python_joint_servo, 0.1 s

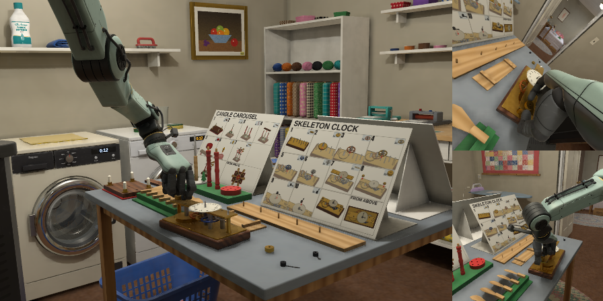R joints -23 36 33 -26 -95 135, 570 99 72, 0 0 -100, -32 -95 0, 15, tips 22 33 128, 24 80 130, 8 53 82, -13 49 74. Torso joints 841. Base. Camera -456 -642 415, 86 49 -16, 49 -87 -3
arm.servo_j([-0.396, 0.620, 0.584, -0.462, -1.666, 2.349])
arm.gripper.move(0.015)
arm.move_thumb(0.022, 0.033, 0.128)
arm.move_index(0.024, 0.080, 0.130)
arm.move_middle(0.008, 0.053, 0.082)
arm.move_ring(-0.013, 0.049, 0.074)
torso.move(0.841)
base.move(0.000, 0.000, 0.000)

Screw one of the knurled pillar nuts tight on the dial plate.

arm.servo_j([-0.426, 0.455, 0.879, -0.571, -1.647, 2.063])
arm.move_middle(0.007, 0.053, 0.088)
arm.move_ring(-0.013, 0.048, 0.078)
